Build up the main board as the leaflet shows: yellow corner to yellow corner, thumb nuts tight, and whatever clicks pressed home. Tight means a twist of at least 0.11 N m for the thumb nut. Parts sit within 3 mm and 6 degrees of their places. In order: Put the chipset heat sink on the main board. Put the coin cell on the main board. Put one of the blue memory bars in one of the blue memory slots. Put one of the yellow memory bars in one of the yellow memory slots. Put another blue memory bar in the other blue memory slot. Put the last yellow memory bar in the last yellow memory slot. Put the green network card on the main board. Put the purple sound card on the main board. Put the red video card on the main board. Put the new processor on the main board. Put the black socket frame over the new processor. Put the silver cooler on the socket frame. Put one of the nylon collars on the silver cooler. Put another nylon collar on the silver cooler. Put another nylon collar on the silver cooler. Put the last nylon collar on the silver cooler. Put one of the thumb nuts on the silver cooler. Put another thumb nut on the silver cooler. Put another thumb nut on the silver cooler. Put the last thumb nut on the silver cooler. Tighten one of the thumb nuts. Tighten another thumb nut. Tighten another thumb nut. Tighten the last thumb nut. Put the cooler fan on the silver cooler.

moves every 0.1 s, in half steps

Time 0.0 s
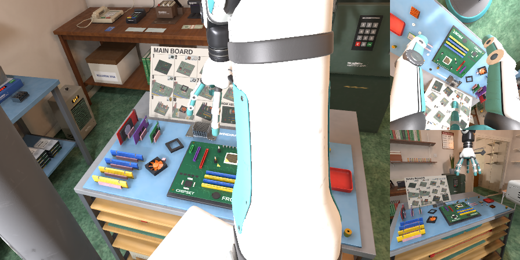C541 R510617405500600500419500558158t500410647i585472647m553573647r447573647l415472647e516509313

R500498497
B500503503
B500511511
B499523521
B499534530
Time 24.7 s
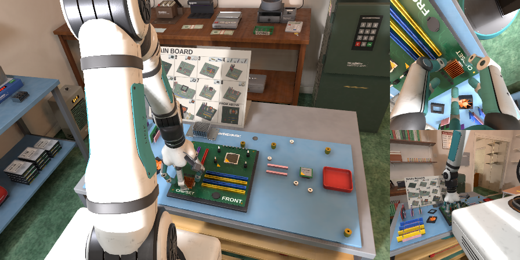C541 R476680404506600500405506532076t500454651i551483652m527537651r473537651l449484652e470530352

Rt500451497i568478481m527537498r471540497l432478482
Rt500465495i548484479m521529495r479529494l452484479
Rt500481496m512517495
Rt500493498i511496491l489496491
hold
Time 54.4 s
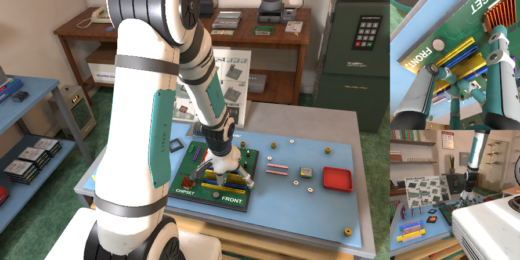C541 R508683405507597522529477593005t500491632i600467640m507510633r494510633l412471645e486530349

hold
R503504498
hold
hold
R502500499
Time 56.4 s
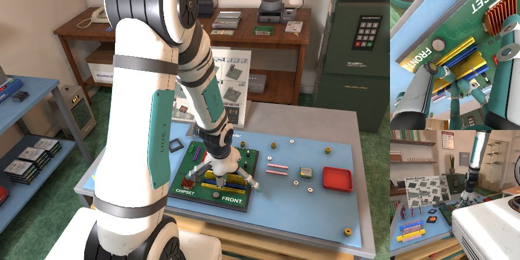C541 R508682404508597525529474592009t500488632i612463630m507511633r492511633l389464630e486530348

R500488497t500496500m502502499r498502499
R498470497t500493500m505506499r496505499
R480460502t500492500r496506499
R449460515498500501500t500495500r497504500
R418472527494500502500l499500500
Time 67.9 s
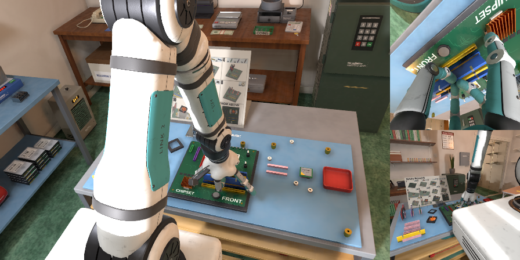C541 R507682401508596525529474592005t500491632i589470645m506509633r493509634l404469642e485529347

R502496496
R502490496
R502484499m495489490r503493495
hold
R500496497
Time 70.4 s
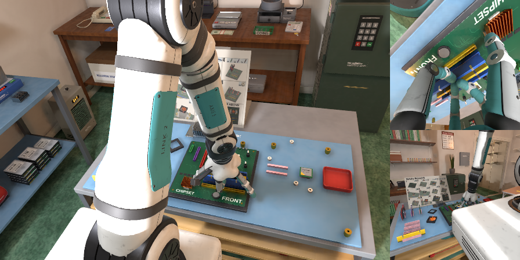C541 R507683401503597526531475592005t500490633i589471646m506509634r493509634l404469642e487529347

R500494497m501501500
R500494497t500498500r499501500
Rt500498500i502500499m501501500r499501500l499500499
Ri512496493m500501499r500501499l491497494
Ri513496492
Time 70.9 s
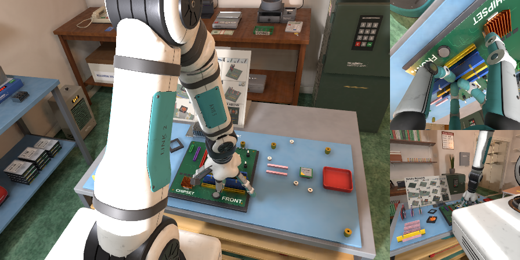C541 R507682400503597526531475592009t500488633i592470644m508510634r492510634l402468641e487529346

Ri514495491m500500499l490497493
Ri512496491
R499500498i511496492l496499497
Ri508497493l495498496
Rl495498496
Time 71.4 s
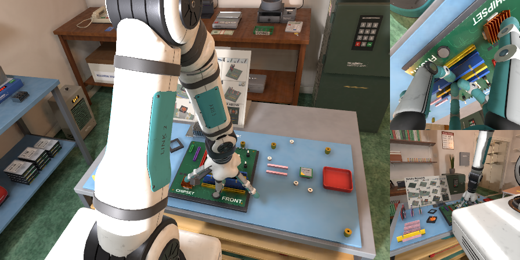C541 R507682401503597526531475592009t500488633i610464631m508510633r492510633l392465634e487529346

Rl496499496
Rl497499497
R500488497t500497500m501502500r498502500l497499497
R500470497t500493500m503505500r496505500
R483460497498500501500t500492500m504506500r496506500
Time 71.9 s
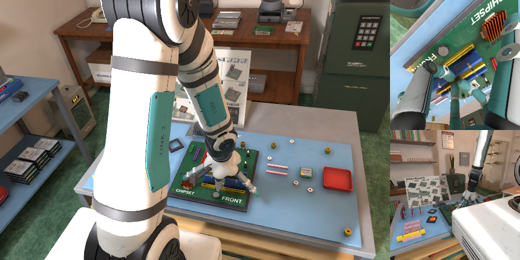C541 R507679401503597526531475592013t500485633i612463629m509512633r491512633l389464631e486527344

R451462504
R418474510496500501500t500498500
R395492512491498501500
R382506514491498501500
R377508515491500501500
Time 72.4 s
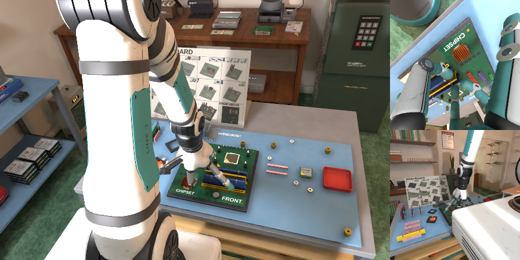C541 R484675403502598521530480593024t500480633i612463629m512516633r488516633l388464630e474525341

R376508513488500501500
R378508512487500502500
R379508514488500504500
R376508516488500504500
R374506517488500504500
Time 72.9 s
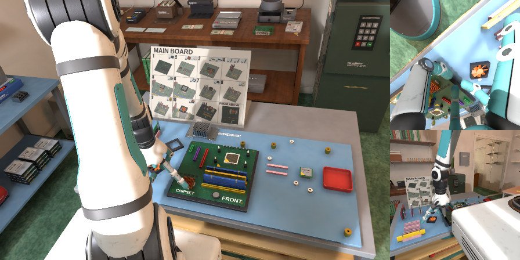C541 R450677408502600510530490595024t500480633i612463629m512516633r488516633l388464630e460528349

R376508516488500504500
R377508515488500504500
R383508513490500503500
R395510509492500503500
R416518507495500504500
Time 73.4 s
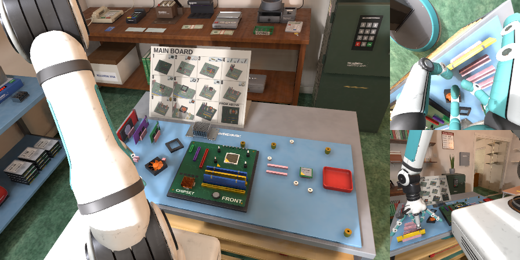C541 R418680412501600500530500595024t500480633i612463629m512516633r488516633l388464630e444536356

R442526505495500504500
R471530504
R491526501
R499512498
hold
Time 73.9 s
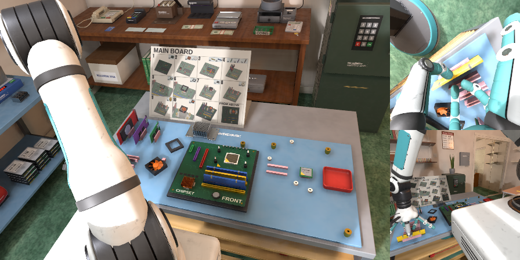C541 R410686413500600497530502595024t500480633i612463629m512516633r488516633l388464630e439542361

hold
R502498499
hold
hold
R503498498
hold
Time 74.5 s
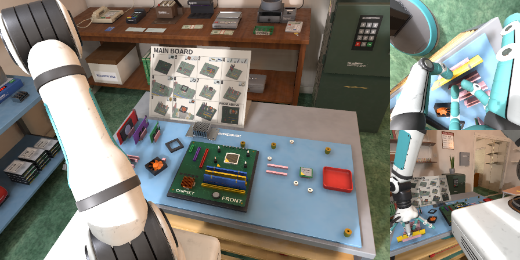C541 R410686413500600498530502595024t500480633i612463629m512516633r488516633l388464630e439542361

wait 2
R500500497
R502504496
R503508498
R503508498
R500506497
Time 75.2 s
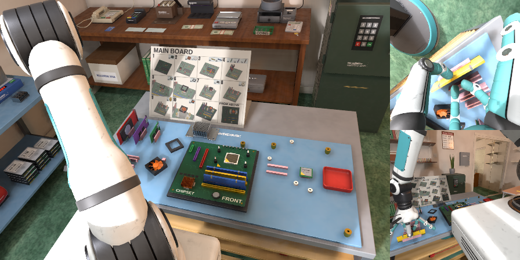C541 R410688413500600498530502595024t500480633i612463629m512516633r488516633l388464630e439543362

R500504497
hold
hold
Rt500502500m499498500r501498500l499500499
Rt500505500m497496500r503495500
Rt500505500m497496500
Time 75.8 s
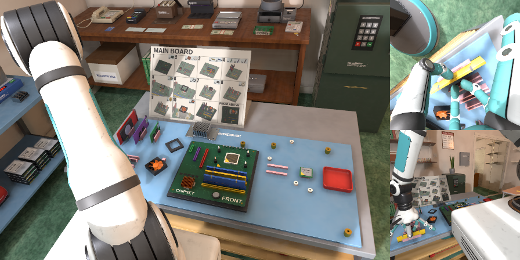C541 R410689413500600498530502595021t500482633i612463629m511515633r489515633l389464631e438543362

Rt500502499m499499499r501498499
Rt500504497i497501503m497496497r503496497l501500500
Rt500501499i501500500m499499499r501499499l498499498
Rt500503499i498501502m498497499r502497499l499500499
Rt500499502i501500499m500500501r500500501l496499496
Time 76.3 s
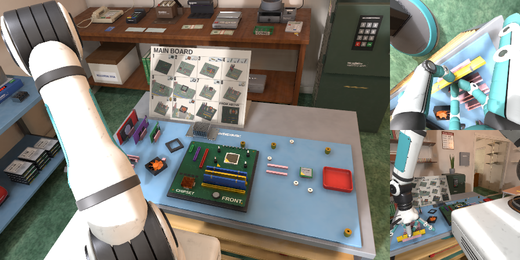C541 R410689413500600498530502595011t500486631i612463630m508511631r492511632l390464632e438543362

Rt500503501m498498501r502497501
Rt500503501m498497501r503497501l497499497
Rt500505500r503496500
Rt500505500m497496500r504496500
Rt500499500m496496500r501500499
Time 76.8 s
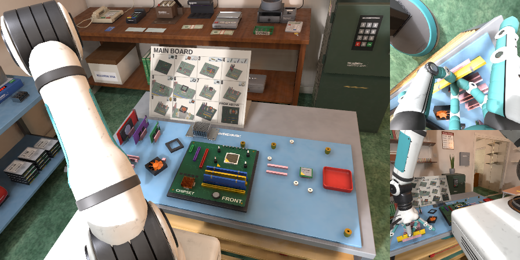C541 R410689413500600498530502595005t500490633i610464632m507509633r494509634l390464632e438543362

Rt500501499m498499499r502498498
Rt500504496i502499498m497497496r503496495l499499499
Rt500508494i499500501m496495493r505494494l502500502
Rt500509493i495502504m495494493r506493493l505502504
R500496497t500508494i494502505r506492493l507503506
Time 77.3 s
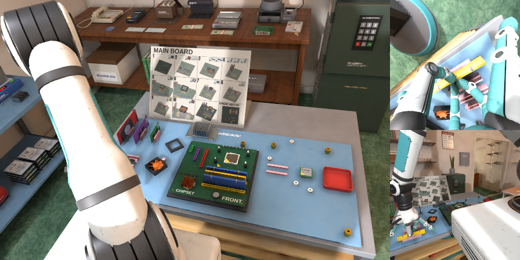C541 R410689413500600498530502595005t500490632i608465634m507508634r494508633l392465633e438543362

R500480497i493502505l506502505
R505462496i494502505l506502505
R522440494i494502504
R546430491i494502504
R581442486i497501502
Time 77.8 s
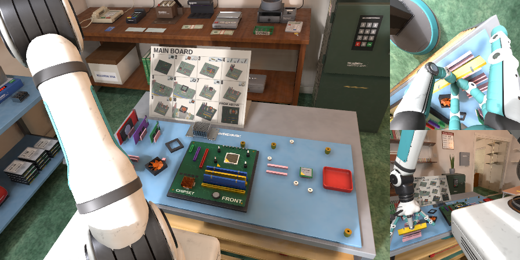C541 R415678412500600498530502595005t500490632i599468641m507509634r494509633l400468640e444536355

R611466479i497501502
R624484477
R628492476
R630496478
R630496478
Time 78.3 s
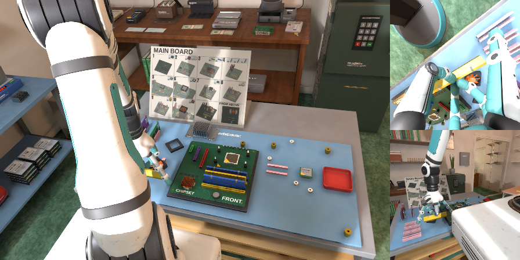C541 R447673407499600498530502595005t500490632i596469642m507509634r494509633l400468640e460528348

R628496476
R627496477
R625498478
R624500477
R622500478498500497500
